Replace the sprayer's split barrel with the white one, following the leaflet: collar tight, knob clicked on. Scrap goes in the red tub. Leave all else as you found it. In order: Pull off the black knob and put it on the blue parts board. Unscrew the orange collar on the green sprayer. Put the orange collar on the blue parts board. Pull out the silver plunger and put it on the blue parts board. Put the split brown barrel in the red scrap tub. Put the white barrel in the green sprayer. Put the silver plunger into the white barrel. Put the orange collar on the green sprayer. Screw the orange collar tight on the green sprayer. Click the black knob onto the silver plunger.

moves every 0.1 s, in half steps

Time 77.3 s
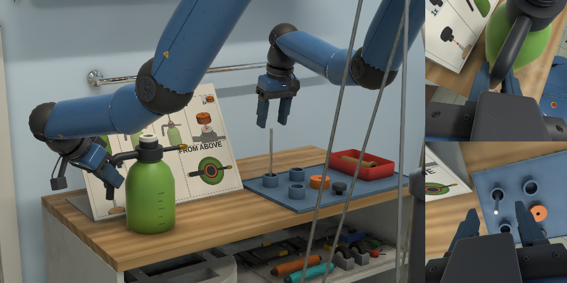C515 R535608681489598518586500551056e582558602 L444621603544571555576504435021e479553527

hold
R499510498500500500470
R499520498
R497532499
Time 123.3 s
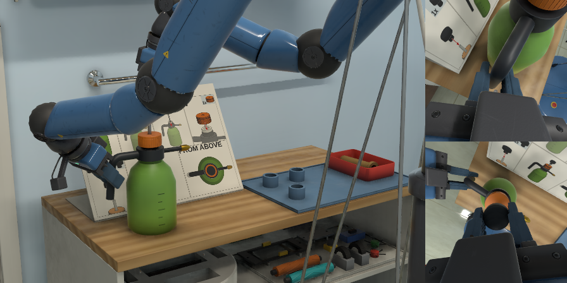C515 R462582613474596509532500595036e550548583 L444621603544571555576504435021e479553527

R499526498
R499524498
R502516499
hold
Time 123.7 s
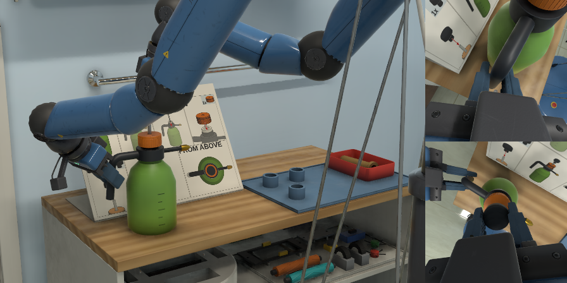C515 R462586612474596509532500595036e551549582 L444621603544571555576504435021e479553527

hold
hold
R500508500
R500514500
R500510500
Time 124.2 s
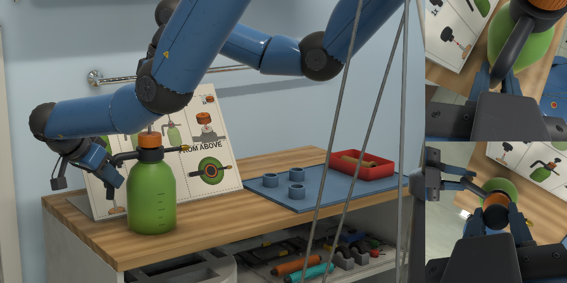C515 R462588612474596509532500595036e551549582 L444621603544571555576504435021e479553527

R500502500
R502488499
R502474499500500500500
R500464500
